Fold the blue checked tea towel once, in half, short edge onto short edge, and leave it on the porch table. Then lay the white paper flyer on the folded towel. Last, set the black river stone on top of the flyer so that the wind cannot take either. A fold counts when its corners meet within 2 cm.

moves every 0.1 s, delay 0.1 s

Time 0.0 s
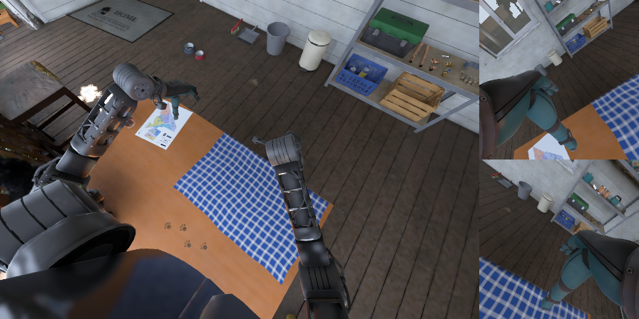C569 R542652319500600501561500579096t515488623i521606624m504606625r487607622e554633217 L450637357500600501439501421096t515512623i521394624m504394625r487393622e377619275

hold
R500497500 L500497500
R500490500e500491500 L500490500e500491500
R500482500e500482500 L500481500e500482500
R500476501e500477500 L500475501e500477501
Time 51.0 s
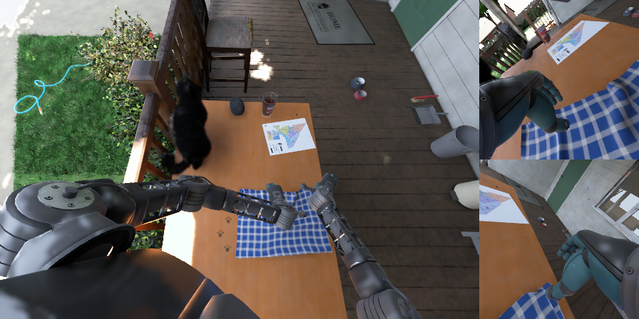C569 R603713301515598514570480568070t515504624i521589625m504589625r487590622e586622200 L545715285500600501510501400040t515481624i521426625m504426625r487425622e460641270

Le494508473
Le495507472
L500500499e497505471
L499501499e498503475
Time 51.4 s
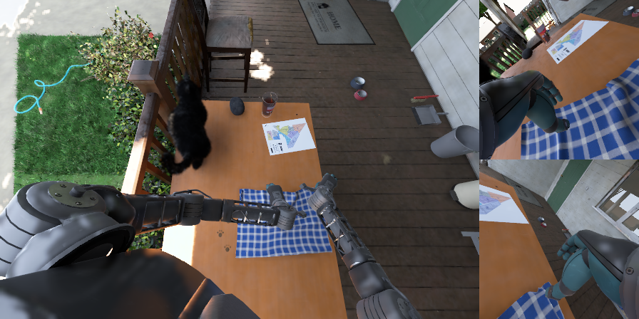C569 R603713301515598514570480568070t515504624i521589625m504589625r487590622e586622200 L545715285500600501510501400040t515481624i521426625m504426625r487425622e459644262

Le499501486
hold
hold
hold
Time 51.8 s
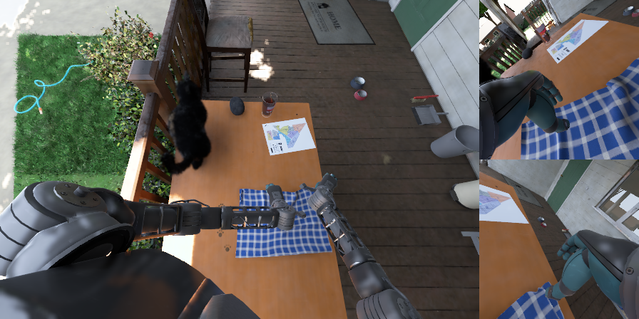C569 R603713301515598514570480568070t515504624i521589625m504589625r487590622e586622200 L545715285500600501510501400040t515481624i521426625m504426625r487425622e458645255

hold
R496503496498498502500t500512500i500489500m500488500r500489500 L485501503500493500500t500487500i500512500m500512500r500512500e491502507
R492506493496496504500 L469503505499486500500e481504514
R489507492495495505500t500511500i500489500m500488500r500489500 L460504507499484500500t500488500i500512500m500512500r500512500e476505514
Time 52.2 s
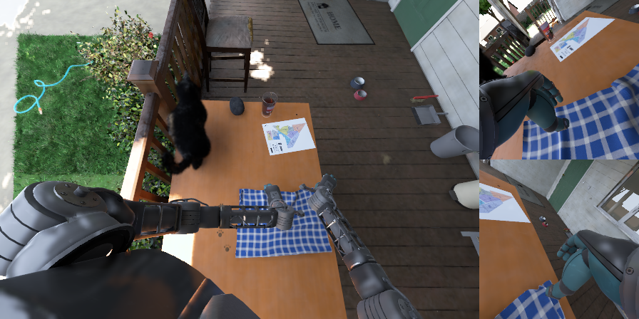C569 R602714300513598512569482570059t515509625i521584626m504583626r487585622e586622200 L541715286500600501517501401029t515475625i521431626m504431626r487431622e457645256

R488506492495495505500t500510500i500488500m500488500r500488500 L461504506500484500500t501490497i500506498m500503498e477505505
R490506491494495505500t500509500i500488500m500488500r500488500 L463504505500483501500t500498500i500503500m500503500e478504498
R490507491494495505500t500509500i500487500m500488500r500487500 L463505505499483501500t501490497i500506498m500504499
R490507492495495505500t500510500i500494500m500494500 L462505507499483500500t502481492i499512496m500507498
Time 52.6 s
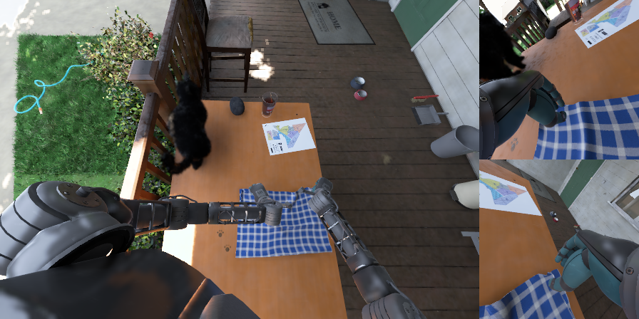C569 R597717296505600505565493576032t515522625i521569626m504568626r487570622e588621198 L525717288500600500540500408011t515465623i521440625m504439625r487439622e447647259

R490506493496495504500t500510500i500494500m500494500r500494500 L464504507500484500500t500498500i500501500m500501500
R493504495497497503500t500504499i500496499m500497499r500496500 L477502503500490501500t499509503i500495502m500498501
Rt502516494i500487496m500492497
Rt500505498i500496499m500498499
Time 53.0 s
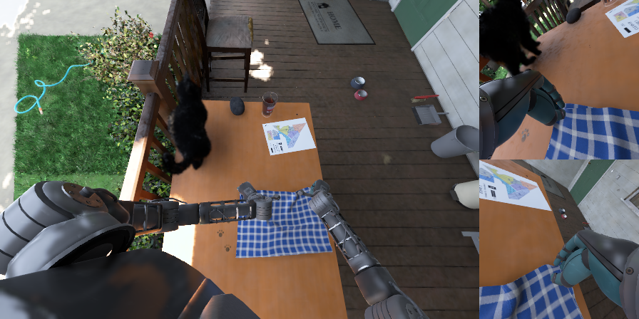C569 R593719293500600500561500579015t515531624i521561625m504561625r487562622e589620198 L513718290500600499556500417006t515462623i521442625m504441625r487439622e439648256

Rt501516496i500492498m500496499
R500502500t502520492i499490496m500495498 L500503500
R501513500t500495502i500502501m500501501 L500513498
R501523500t499489504i500506502m500504502 L500523496
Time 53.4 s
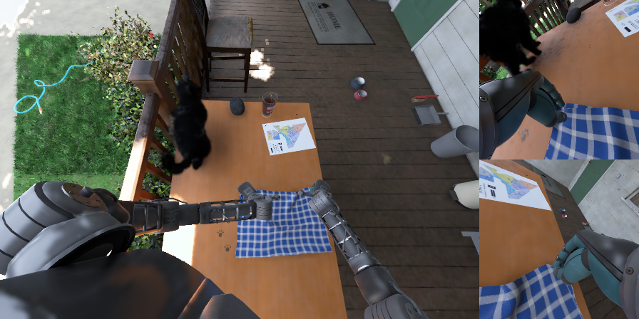C569 R594720293500600500561500579000t515546620i521554623m504555623r487561622e589620198 L513719290500600499556500417011t515466624i521440625m504440625r487439622e439648256

R499523499 L499523497
R500515500e491504508 L498516499
R501508500 L496508500
R501504500 L492505500500500499500
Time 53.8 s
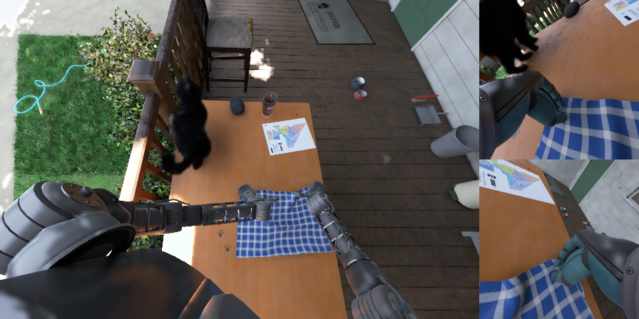C569 R594728294500600500561500579010t515534624i521559625m504559625r487561622e584624201 L513727289500600500556500417011t515467624i521441625m504441625r487439622e442648255

Ri500502501 L487505499
Ri500503501 L483505499i500497501m500498501
R499504497m500502501 L482505499m499498501
Rt501500500i501504501 L483505499t499499500
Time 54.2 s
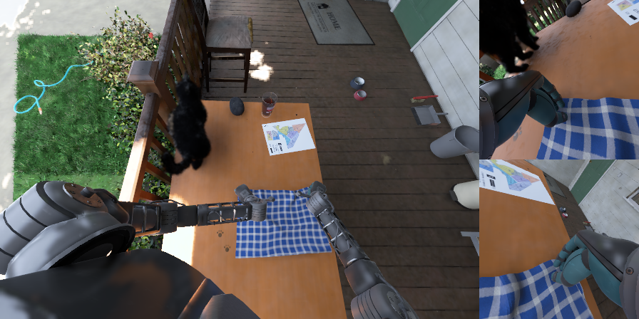C569 R594728294499600500561500579011t515533624i521558625m504559625r487561622e584624202 L508727289501600500556499417011t516467624i521442625m504441625r487439622e436648255

L487505499i500496502m499497501
Ri501504501
Ri500504501m499503501 Li501495501m500497501
Ri500505501 Lt498499499i501494501
Lm500497501
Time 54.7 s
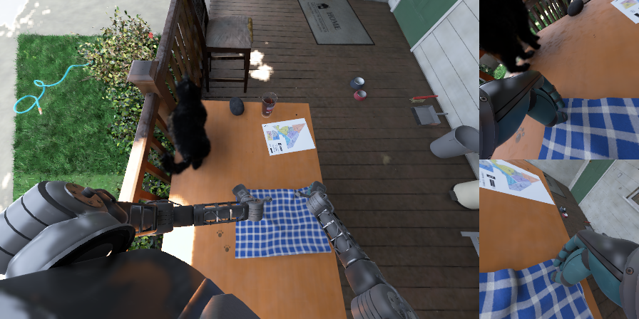C569 R594728294500600500561500579012t516533624i521559625m504560625r487561622e584624202 L507727289501600500556499417011t516467625i521442625m504440625r487439622e434648255

Rt499500500 Lt497499499i500493502
L494505499m500497502
Lt499499500i500495501m500498501r500505500
Rt499500500m500503501 Lt501495499i499500500m500500501
Ri500505502 Lt502491498i499503500m500501500
Rt498500500 L494505499t502490497i500503499m500501499
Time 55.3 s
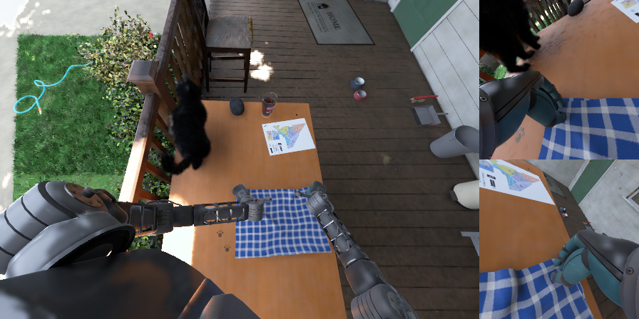C569 R594728294500600500561500579012t516533624i521560625m503560625r487561622e584624202 L506727289501600500556500417010t514466624i521442624m504441624r487442622e434648255

R500504498 L492505499t501493498m500501500r500502500
R501503499500501499500m501502501 L490504498t500499500i500499501
R505503499500504499500 L491503498t499503501m500498501e495500503
R509503498499508500500t499500500 Lt499504502i500496502m500497502
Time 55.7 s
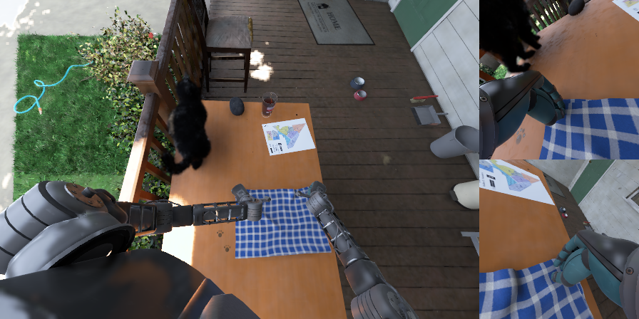C569 R594728294500600501561499579012t515533624i521559626m504561625r487561622e584624202 L505727290501600500556500417000t516458622i521446623m504444623r487445622e433648255

R513503498499510500500i501506501 L496504498m500498501r500501500
R513503498499510500500 Lt499503501
R513503497499510500500 Lm500499501r500501500
R513503497500510500500 Lt499504501
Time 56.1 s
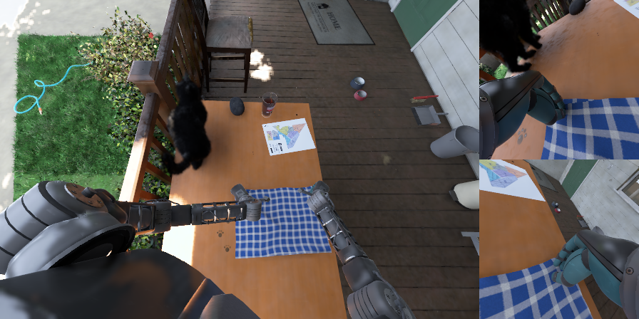C569 R598728295500600500570500571012t514533624i521560625m505561625r487561622e582624204 L504727290501600500556500417000t516459623i521447623m504443624r487446622e433648256

R510502497500507499500t501500500m499501501
hold
Ri500505501
Lt499504502
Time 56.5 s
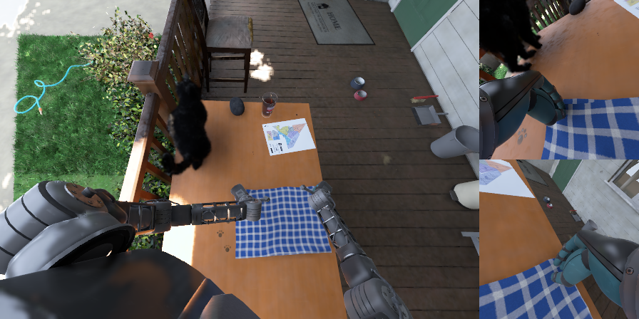C569 R601728295500600501577500564014t515532625i522561625m504560625r487561622e581625205 L504727290501600500556500417000t516460623i521447623m504444624r487446622e433648256

R502502497t500502500i499504501 L497503498
R501494497 L498496497
R500485497 L500487497t499504501r500501500
R497478497i500499500 L506478495500497500500t499501500i500499501m500500501
R494476497t500499500i500496499m500499499e517489488 L509473495500494500500t499503500i500497501m500497501r500493500
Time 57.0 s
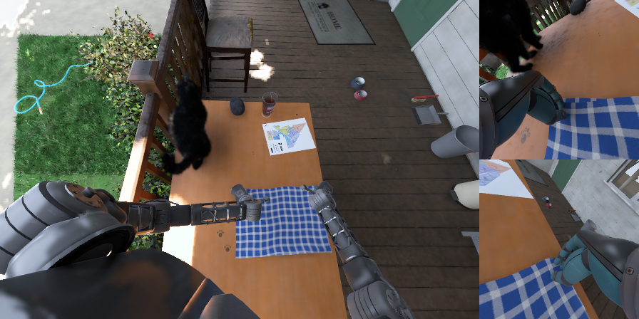C569 R601725294500600500577500564014t515534625i521565626m504561626r487561622e583624203 L504725289500600500556500417006t516463624i521443625m504443625r487447622e432648255

R491475494 L512472492500491501500
R490475493i500497499 L512473490500489501500r500493500
R493484495 L509482492500492500500
R497494498 L503493497
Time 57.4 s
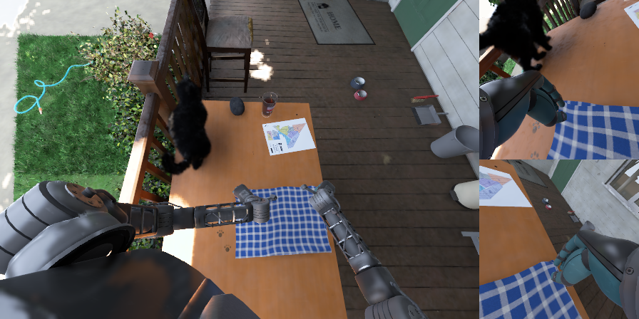C569 R597713291501600501577499564013t515533625i521561625m504560625r487561622e591620196 L509712285500600500567499426011t515466625i521440626m504440626r487440622e437648252

hold
hold
hold
hold
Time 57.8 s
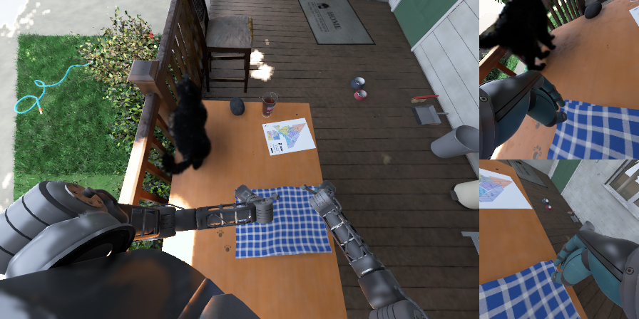C569 R597712291500600500577500564013t515533625i521560625m504560625r487561622e591620196 L509711285500600500567500426011t515466625i521440626m504440626r487439622e437648251

R503501500500493500500
R507500500500486500500
R510500499500483500500
R509500499500483500500
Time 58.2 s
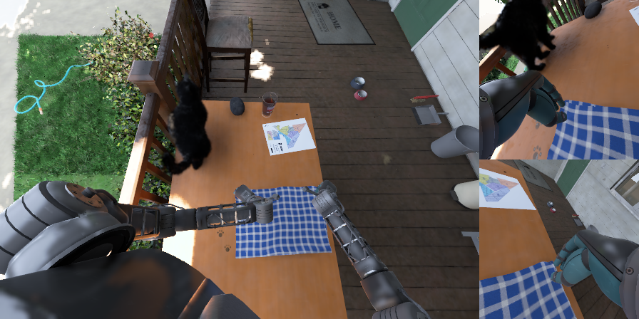C569 R598713291500600500570500571013t515533625i521560625m504560625r487561622e592618195 L509711285500600500567500426011t515466625i521440626m504440626r487439622e437648251

R508500499500483501500
R508500499500483501500
R509500499500484500500
R509500499500484500500
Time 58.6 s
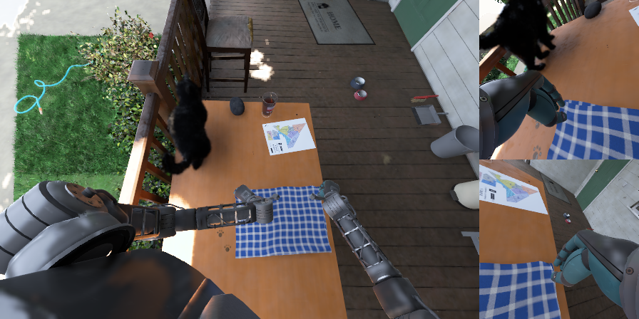C569 R602713291500600500547500588013t515533625i521560625m504560625r487561622e597613193 L509711285500600500567500426011t515466625i521440626m504440626r487439622e437648251

R508500500500483500500e509483509
R508500500500483500500e509480513
R508499500500483501500e508478517
R506500500499484501500
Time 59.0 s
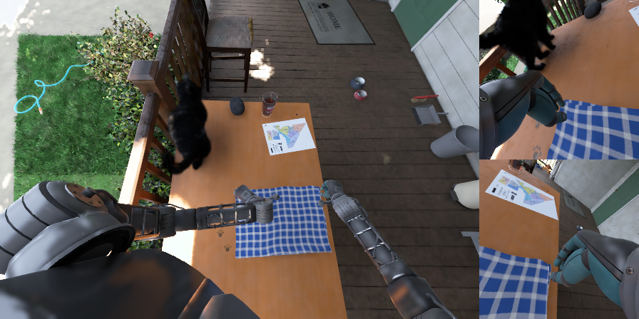C569 R605713291500600500527500596013t515533625i521560625m504560625r487561622e599608196 L509711285500600500567500426011t515466625i521440626m504440626r487439622e437648251

R505500500500485501500
R507499501501488499500
R511497501500491499500e492473537
R505499498499494500500e493484526
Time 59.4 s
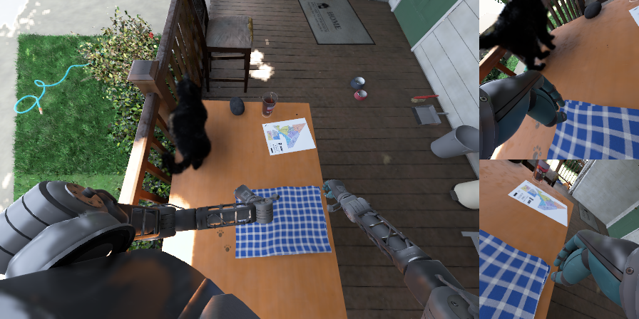C569 R608713291500600501506499600013t515533625i521560625m504560625r487561622e600596208 L509711285500600500567500426011t515466625i521440626m504440626r487439622e437648251

hold
hold
hold
hold
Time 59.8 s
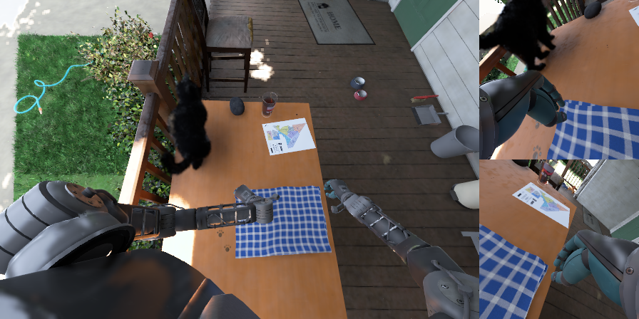C569 R609712291500600500500500600013t515533625i521560625m504560625r487561622e598592215 L509711285500600500567500426011t515466625i521440626m504440626r487439622e437648252

hold
Lt506498500i500494501m500498500
Lt529487496i502469501m499488504r500493502
Lt546469483i504442491m499457505r498471503
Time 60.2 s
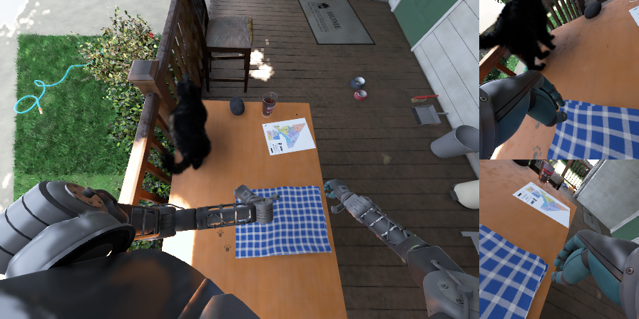C569 R609712291500600500500500600013t515533625i521560625m504560625r487561622e598592215 L509711285500600500567500426013t518465625i521437626m504439626r487439622e437648251

Lt544453467i505432477m500427490r496443495
Lt520446457i503451475m501422472r496431480
Lt493455462i502475482r497447475
Lt492477480i501491492m501486490r499475483
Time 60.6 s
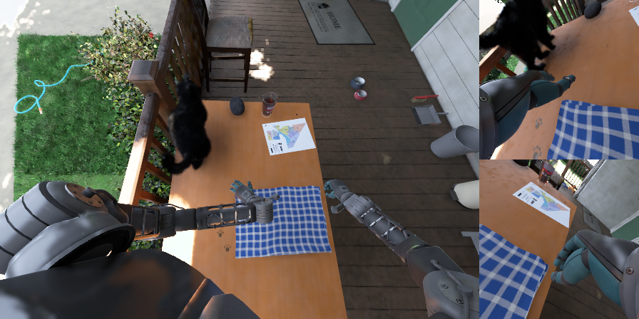C569 R609712291500600500500500600013t515533625i521560625m504560625r487561622e598592215 L509711285500600500567500426033t566406582i526363604m504352608r483367609e437648252

Lt495494494i499499500m500501501r500492493
Lt501509507i493523517m499523515r500507505
Lt494523513i490556527m499572513r502547518
Lt482536512i492580520m501598479r506589499
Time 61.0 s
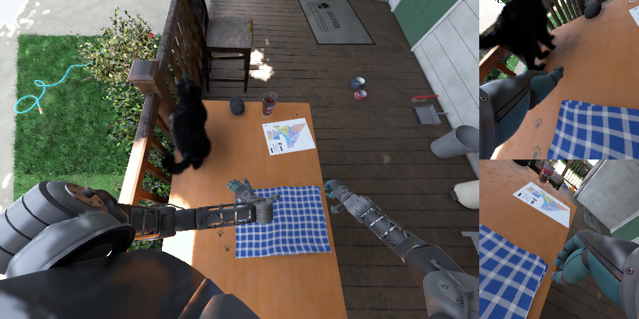C569 R609712291500600500500500600013t515533625i521560625m504560625r487561622e598592215 L509711285500600500567500426011t558407583i520383619m503378622r483373612e437648251

Lt469544501i498570506m503578454r507588461
Lt471535494i501540497m502535454r505553447
Lt480523493i501515497m501506478
Lt489511495i500505499
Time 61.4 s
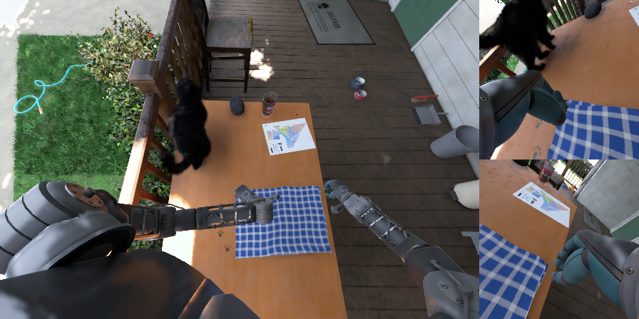C569 R609712291500600500500500600013t515533625i521560625m504560625r487561622e598592215 L509711285500600500567500426000t530449585i517450625m506456578r490460573e437648251

Lt495502497m500500498r500500497
R489506502 L500507506t499500498
R472515504501500500500 L499517517500502500500t499501499r500500499
R460522506502500501500 L498524524500503500500e503499516
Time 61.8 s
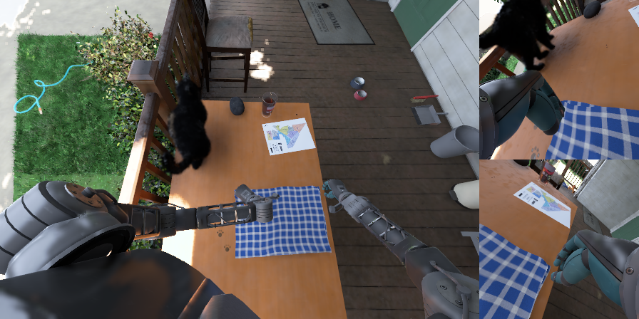C569 R606714291500600500500500600013t515533625i521560625m504560625r487561622e598593214 L509713287500600500567500426000t523455581i517452624m506456574r490460567e437648252

R460522506502500500500 L497525525500503500500
R472516506 L499518519500502500500
R488507502 L500508509
hold
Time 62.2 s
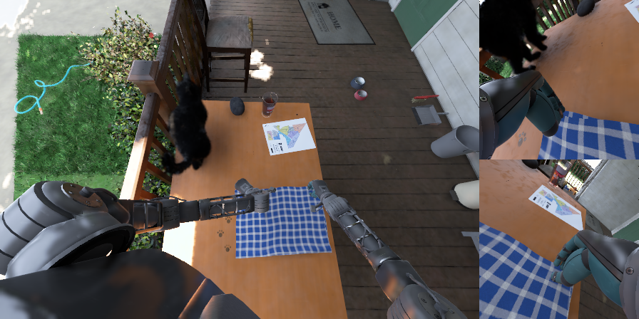C569 R592722293500600502500498600013t515533625i521560625m504560625r487561622e595610205 L508722296500600500564500423000t521456581i517452624m506456574r490460566e439648258

hold
R500502500 L499502500
R500510500 L499511500
R500517500 L500519500
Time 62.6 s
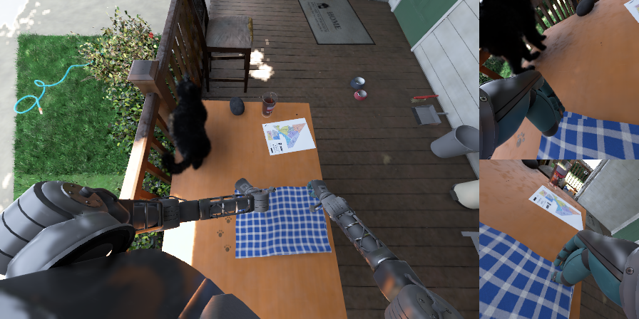C569 R592722293500600502500498600013t515533625i521560625m504560625r487561622e594611204 L508723296500600500564500423000t521456581i517452624m506456574r490460566e439648258

R500516500 L500517500
R500511501501500500500 L500510500
R503505500 L500508499
R506503498 Li500498501
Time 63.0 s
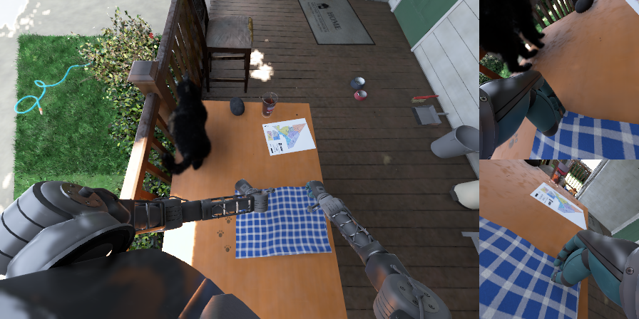C569 R592728294500600503500497600013t515532625i521560625m504560625r487561622e590613209 L509728297500600500564500423000t521456581i518456623m506456574r490460566e441648257

R507503498t499501500 Li499496501
R508503498 Li499495502
Li499493503
Rt497499500 L500506496499501500500i499494502
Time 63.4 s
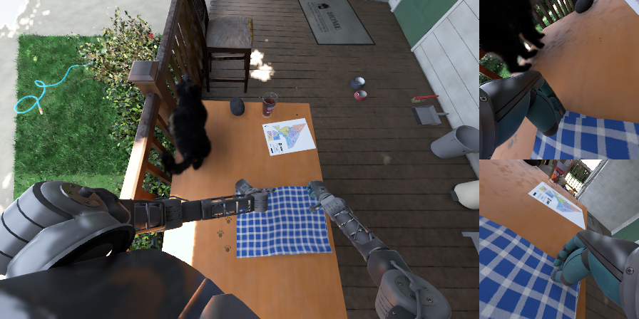C569 R594728294500600503500497600011t517534624i521560625m504560625r487561622e590612211 L509728297500600500564500423000t521456581i518457623m506456574r490460566e442648258

Li499492503
Rt496498500
Lt500499500i499493502
Rt496498500 Li499492502
Ri501500501 L499501498i498491503
Rt496497501m501500501 L498496499i498492502
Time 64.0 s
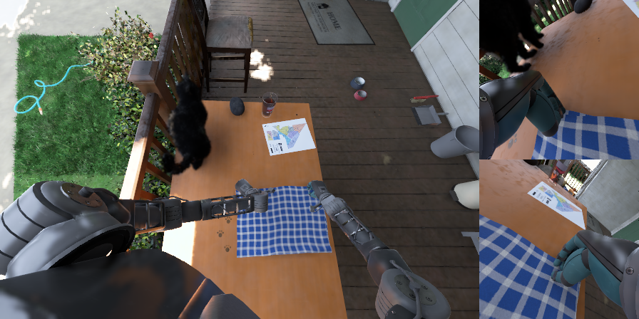C569 R594728294500600503500497600011t516535624i521560625m504560625r487561622e590611211 L509728296500600500564500423000t521456580i518456623m506456574r490460566e441648257

L498495501i498491502
L499496503i499496501
Ri500501500 L501501502i500501500
Rt499498500 L500505500
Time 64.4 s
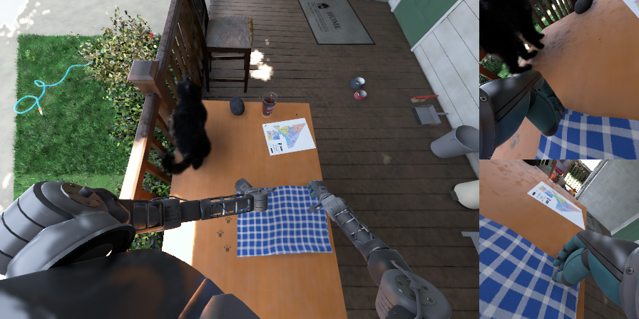C569 R594728294500600504500496600011t514534624i522560626m505560626r487561622e590611211 L508726297500600500564500423000t521456580i517450625m506456574r490460566e440648258

R501503497 L500507499
Ri499501500m499501500 L500507500i500501500
R503503497 L499507499
R505503497t500498501 L498506497
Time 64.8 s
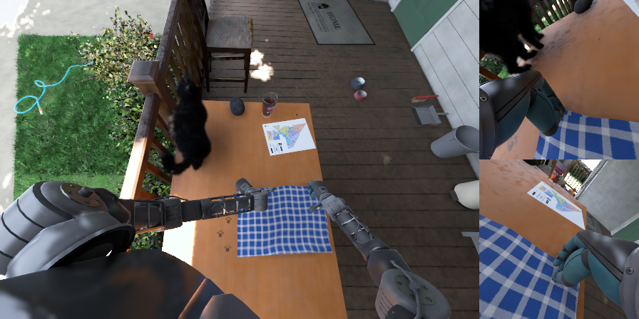C569 R594728294500600504500496600012t514533624i521560626m504560625r487561622e590611212 L509728298500600500564500423000t521456580i518454624m506456574r490460566e441648258

R505503497i500501500m500501500
R504503497 L497506497
R503503497
hold
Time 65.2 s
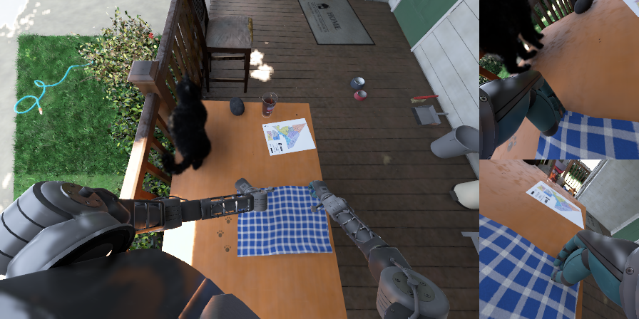C569 R596728294500600503500497600012t516533625i521561625m504561625r487561622e589610213 L508728298500600500564500423000t521456580i518455624m506456574r490460566e441648258

hold
R501491498t497498500 L499493498i499496501
R500477497m500499500 L500478498
R501466492499500500500t499500500 L502461494500505500500e483500503
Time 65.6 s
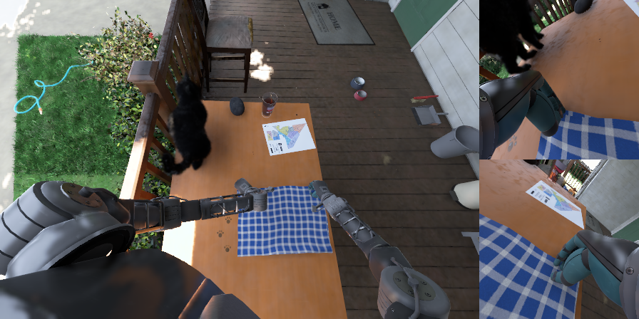C569 R596727294500600503500497600014t515532625i521561625m504561625r487561622e591609212 L508727297500600500564500423000t521456580i517454624m506456574r490460566e440648258

R503461486t501501500 L501452489500511500500i500498501e476500505
R502460482499500500500i500499500 L499450485500513500500e476499504
R502461479t501501500 L500449484500514500500e480498504
R502460479499500501500 L500448484500514501500e484498506
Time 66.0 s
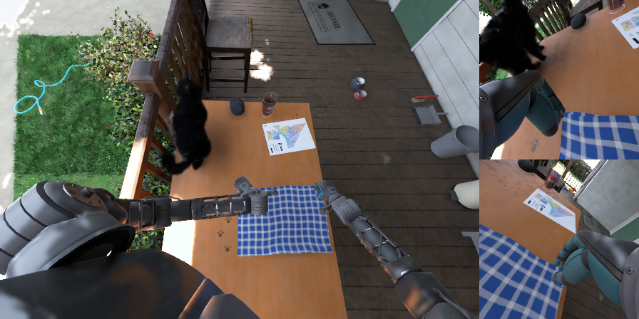C569 R597711289501600502500498600013t514532625i521561626m504560625r487561622e602602197 L508708293501600500554500416000t521456580i518453624m506456574r490460566e431648259

R502463481498500501500 L500451485500513501500e488499502
R501478488 L500469491500508500500e494500498
R500493495
L499499500
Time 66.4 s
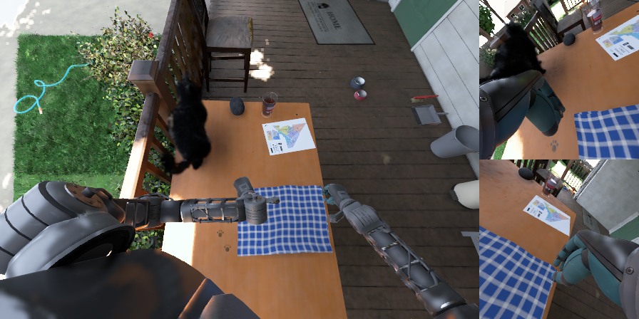C569 R598696281500600500501500600012t514533625i521560625m504560625r487561622e609593186 L508689288501600500539500408000t521456580i518452625m506456574r490460566e426647260

hold
hold
B499499494
B497497482
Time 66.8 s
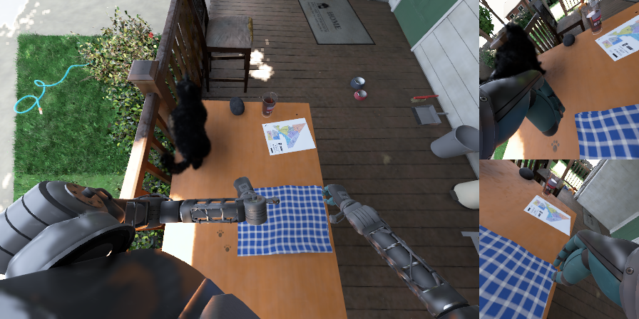C569 R598696281500600500500500600012t514533625i521560625m504560625r487561622e609592186 L508689287500600500538500408000t521456580i518452625m506456574r490460566e426648260

B494495469
B491493457
B489491447
B488489438
